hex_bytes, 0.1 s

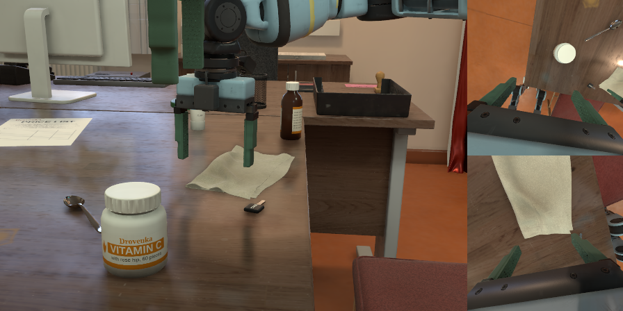R -27 220 808, -1 100 0, 93 1 -36, 100. L -48 47 491, 0 100 0, 11 0 99, 110. Camera 283, 0 26 96, 100 -1 0

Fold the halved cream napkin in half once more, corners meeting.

87F8187FF7FF7FE71B22A800800800800800800000
